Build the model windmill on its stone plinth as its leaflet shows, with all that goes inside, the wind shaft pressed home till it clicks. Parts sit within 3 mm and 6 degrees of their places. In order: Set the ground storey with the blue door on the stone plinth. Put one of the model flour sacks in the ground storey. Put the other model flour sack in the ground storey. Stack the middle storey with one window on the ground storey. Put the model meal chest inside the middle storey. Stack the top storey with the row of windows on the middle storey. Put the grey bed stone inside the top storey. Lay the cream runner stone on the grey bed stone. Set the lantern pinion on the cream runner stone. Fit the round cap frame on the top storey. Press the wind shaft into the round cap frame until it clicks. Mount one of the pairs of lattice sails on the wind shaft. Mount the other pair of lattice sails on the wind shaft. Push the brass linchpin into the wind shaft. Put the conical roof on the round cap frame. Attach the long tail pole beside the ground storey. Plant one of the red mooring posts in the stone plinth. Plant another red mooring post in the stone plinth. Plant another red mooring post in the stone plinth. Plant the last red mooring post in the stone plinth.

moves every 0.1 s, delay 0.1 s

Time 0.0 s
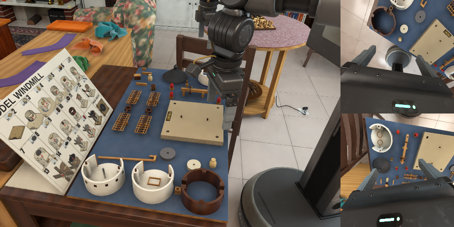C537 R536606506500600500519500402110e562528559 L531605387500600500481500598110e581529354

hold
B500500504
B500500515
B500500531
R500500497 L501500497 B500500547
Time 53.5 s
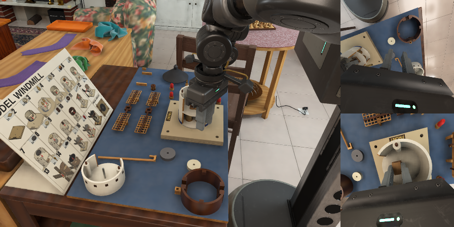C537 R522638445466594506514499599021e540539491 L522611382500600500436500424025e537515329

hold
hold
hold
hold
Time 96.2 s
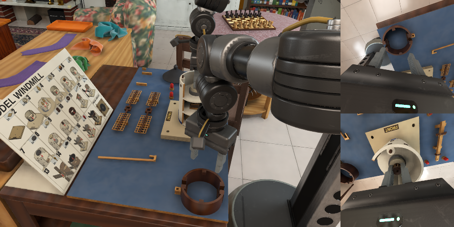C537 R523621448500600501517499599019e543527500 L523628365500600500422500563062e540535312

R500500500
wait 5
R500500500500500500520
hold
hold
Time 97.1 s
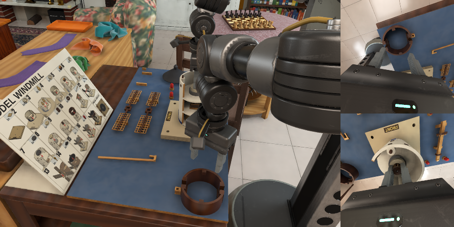C537 R523621448500600501517499599019e543527500 L523628365500600500422500563062e540535312

hold
hold
hold
R501498501 L501499499
R501489501 L505496494500501500500
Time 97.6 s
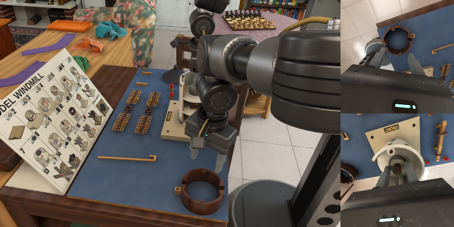C537 R523621448500600501517499599039e543527500 L523628365500600500422500563062e540535312

R501477502 L511493487500503500500
R503463510 L519504478500507500500
R507455522 L523521474500509500500
R512455537 L519535478500510500500
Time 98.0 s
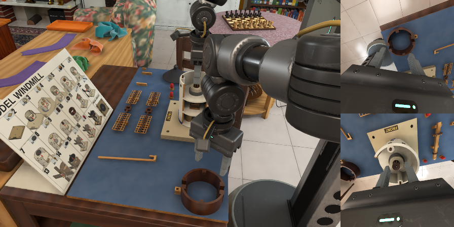C537 R524611450500600501517499599039e547518506 L528629359500600500426500568062e546538304

R514463547 L510540488500509500500
R516478556e520482555 L504537496500507500500
R517493560e519492556 L501530500499505500500
R519506562e519501559 L500519500
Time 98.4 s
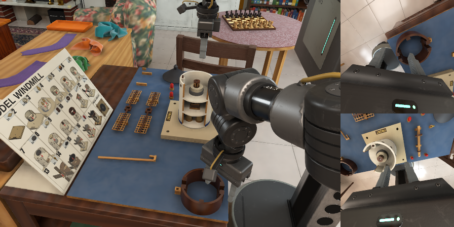C537 R530598469499600500517500599039e555511526 L532644354501600500434500575062e546548302

R519513560e519508557 L500511500
R519518559500500499500e520514555
R518521557e522516553
R517521553e523516547
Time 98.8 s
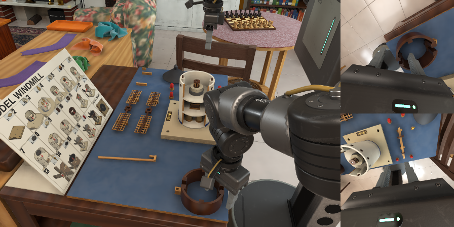C537 R538604493500600500517500599039e563515549 L532648354501600500435501576062e545549303

R514519546500500500500e522515539 L500500501
R510514532
R506508519
R503503508
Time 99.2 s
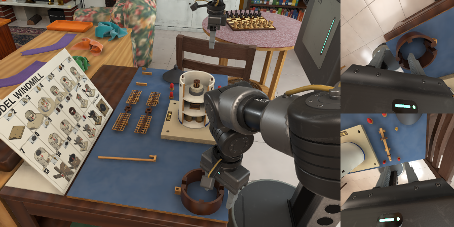C537 R543611509500600499516501599039e571520561 L532648354500600500435501576062e545549303

hold
hold
R500500500
hold
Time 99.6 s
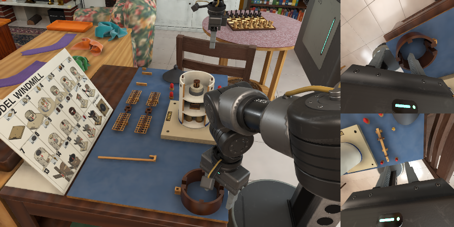C537 R544611510500600500516500599039e571521561 L532648354500600500435501576062e545549303

L500501500500500500466
L500503500
L500505500
L501505500
L501506500
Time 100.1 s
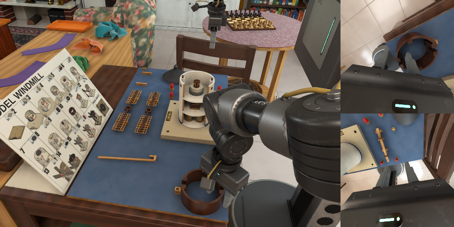C537 R544611510500600500517500599039e571521561 L532650354500600500435501576031e545550303

L501506500
L500506500
L500505500501501501500
L500506500
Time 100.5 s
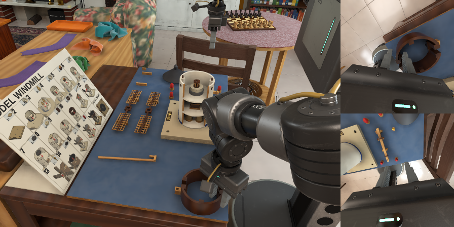C537 R544611510500600500516500599039e571521561 L532652354500600500436500577028e545552303

L501506500500500500500
L500506500
L500505501
L500505500
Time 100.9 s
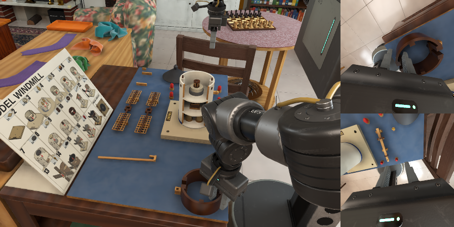C537 R544611510500600500516500599039e571521561 L532654354500600500436500577028e544553304

L500506500
L500506500
L500506500
L500504500
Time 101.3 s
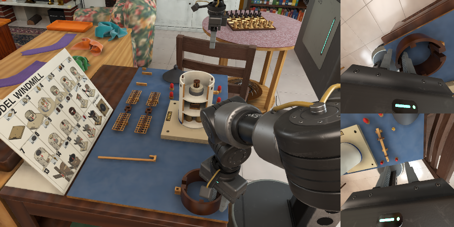C537 R544611510500600500516500599039e571521561 L532656354500600500436500577028e544555304

hold
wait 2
L500500500500500500472
hold
hold
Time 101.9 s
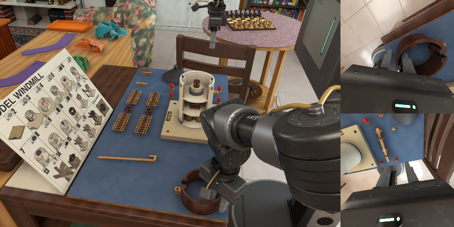C537 R544611510500600500516500599039e571521561 L532657354500600500436500577021e544555304

hold
hold
hold
L500495501500499500500
L500484503500496500500
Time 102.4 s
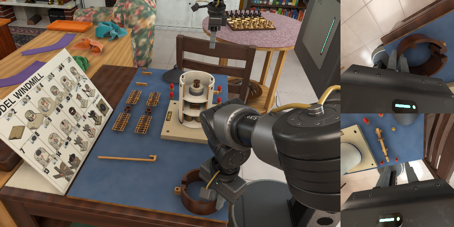C537 R544611510500600500516500599039e571521561 L532657354500600500436500577006e544555304

L498472512500489500500
L495464526500479500500
L493463537500471500500
L492465542500467500500
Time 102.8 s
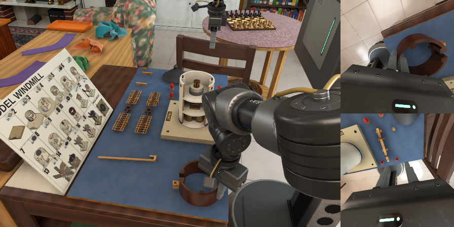C537 R544611510500600500516500599039e571521561 L531646361500600500422500562006e539548310

L492467541500465500500e477473534
L493468540500463500500e479473535
L493470538501463500500e484475532
L494471537501462500500e486478533
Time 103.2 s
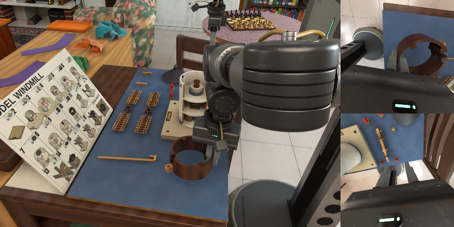C537 R544611510500600500516500599039e571521561 L528633377500600500402500518006e531537324

L493473536500462500500e488478532
L493474536500462500500e489479533
L493476536500462500500e491481532
L493476536500462500500e492483532
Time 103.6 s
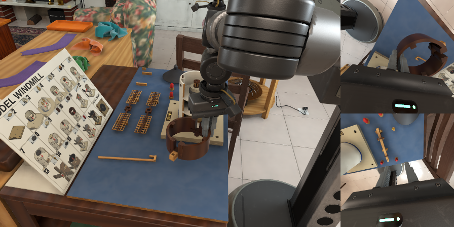C537 R544611510500600500516500599039e571521561 L526624390500600500404500472006e528531334

L493478537500461500500e493484533
L493479538500461501500e496479535
L494480538500462501500e499475537
L493481539500462501500e499480537
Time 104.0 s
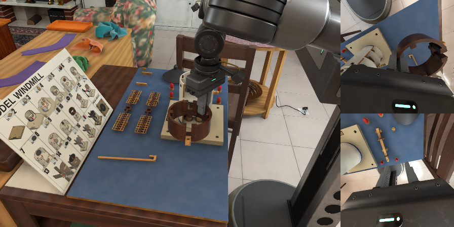C537 R544611510500600500516500599039e571521561 L523614406500600500437500422006e525521352

L493483540501463500500e499486536
L492484541501462500500e498492538
L491485542500462500500
L492487545500462500500e501493543
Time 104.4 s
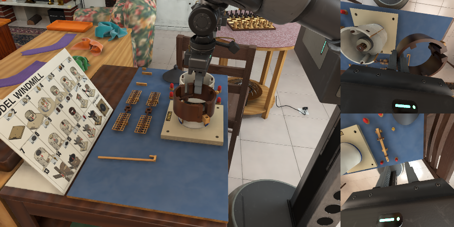C537 R544611510500600500517500599039e571521561 L521608421500600501478501402006e525517363

L492489547500463500500e505490547
L491488549500464501500e507492548
L491489548500467501500e506498547
L492491546500471500500e509497545
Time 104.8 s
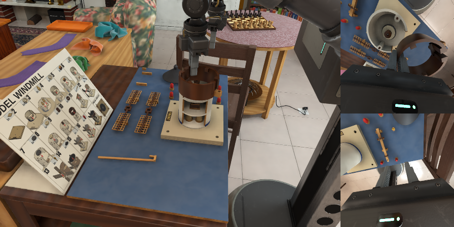C537 R544611510500600500516500599039e571521561 L517602442500600500535500406006e527514386

L493495539500476500500e510497541
L494501531500481500500e508502532
L496506521501487501500
L498508510
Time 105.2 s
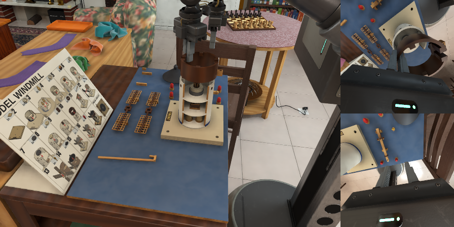C537 R544611511500600500516500599039e571521561 L515601457500600500563500422006e531515399

L499507502
L500504499500500500500
hold
hold
